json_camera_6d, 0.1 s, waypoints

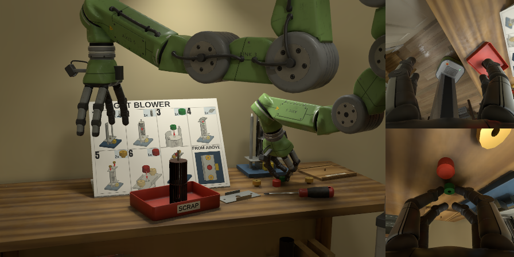R 299 144 1546, 31 81 50, -75 -12 65, 18, tips 18 -17 146, 18 17 146, -18 11 144, -18 -11 144. L -202 -9 1089, 0 98 18, 30 -17 94, 126, tips 18 74 147, 18 -74 147, -18 -74 147, -18 74 147. Base. Camera 1298, 0 -98 -18
{"right": {"position": [0.299, 0.144, 1.546], "rotation": [-0.590, 0.578, -0.564, -0.746, -0.123, 0.654], "gripper": 0.018, "thumb": [0.018, -0.017, 0.146], "index": [0.018, 0.017, 0.146], "middle": [-0.018, 0.011, 0.144], "ring": [-0.018, -0.011, 0.144]}, "left": {"position": [-0.202, -0.009, 1.089], "rotation": [-0.955, -0.053, 0.292, 0.296, -0.170, 0.940], "gripper": 0.126, "thumb": [0.018, 0.074, 0.147], "index": [0.018, -0.074, 0.147], "middle": [-0.018, -0.074, 0.147], "ring": [-0.018, 0.074, 0.147]}, "base": [0.000, 0.000, 0.000]}

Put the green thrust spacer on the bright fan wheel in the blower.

{"right": {"position": [0.298, 0.109, 1.541], "rotation": [-0.589, 0.577, -0.566, -0.746, -0.120, 0.655], "gripper": 0.003, "thumb": [0.018, -0.013, 0.145], "index": [0.018, 0.009, 0.144], "middle": [-0.018, 0.010, 0.144], "ring": [-0.018, -0.011, 0.145]}, "left": {"position": [-0.202, -0.009, 1.089], "rotation": [-0.955, -0.053, 0.292, 0.296, -0.170, 0.940], "gripper": 0.126, "thumb": [0.018, 0.074, 0.147], "index": [0.018, -0.074, 0.147], "middle": [-0.018, -0.074, 0.147], "ring": [-0.018, 0.074, 0.147]}, "base": [0.000, 0.000, 0.000]}
